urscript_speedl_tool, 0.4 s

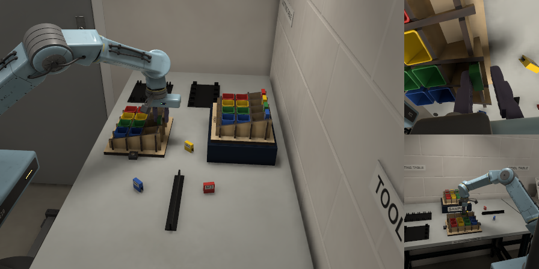R -135 640 1065, 0 100 1, 100 0 -6, 24. Base. Camera 731, 1 55 83, 100 -2 0

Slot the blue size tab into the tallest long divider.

speedl(in_tool([-0.003, -0.005, -0.041, 0.00, 0.00, -0.01]), a=5)
rq_move(169)
set_base([0.000, 0.000, 0.000])
